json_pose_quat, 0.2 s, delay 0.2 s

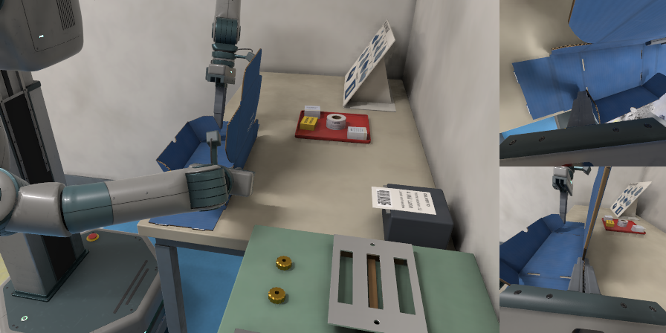R 595 -108 822, -3 91 -42, 100 1 -6, 3. L 484 133 832, -4 -34 -94, 0 -94 34, 0. Base. Camera 806 -909 1313, -19 85 -50, 98 21 -1
{"right": {"position": [0.595, -0.108, 0.822], "rotation": [0.400, -0.603, -0.587, -0.363], "gripper": 0.003}, "left": {"position": [0.484, 0.133, 0.832], "rotation": [0.172, 0.985, -0.003, -0.020], "gripper": 0.000}, "base": [0.000, 0.000, 0.000]}

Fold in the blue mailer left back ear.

{"right": {"position": [0.595, -0.107, 0.821], "rotation": [0.399, -0.604, -0.587, -0.362], "gripper": 0.001}, "left": {"position": [0.540, 0.188, 0.827], "rotation": [0.311, 0.950, -0.004, -0.029]}}
